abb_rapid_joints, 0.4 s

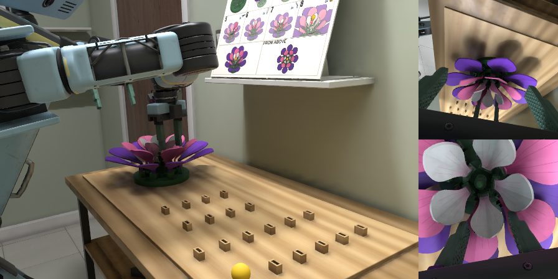R joints 128 21 -100 104 95 -84 154, 465 -59 121, 2 -5 -100, 95 31 0, 55. L joints 106 64 -59 127 108 -85 -21, 401 203 225, 2 -44 -90, 100 8 -2, 110. Torso joints 380. Base. Camera 4 -1014 351, 52 83 -21, 84 -53 -4
T_ROB_R: MoveAbsJ [127.7,21.4,-100.5,104.1,94.9,-83.5,153.6], vmax, fine, tool0;
T_ROB_R: g_MoveTo 54.7;
T_ROB_L: MoveAbsJ [106.1,63.7,-58.7,126.9,108.1,-84.9,-20.9], vmax, fine, tool0;
T_ROB_L: g_MoveTo 110.0;
Set_torso [379.7];
Set_base [0.0,0.0,0.0];

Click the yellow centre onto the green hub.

T_ROB_R: MoveAbsJ [129.0,21.6,-99.1,104.1,96.5,-85.1,153.4], vmax, fine, tool0;
Set_base [-0.1,-0.1,0.0];
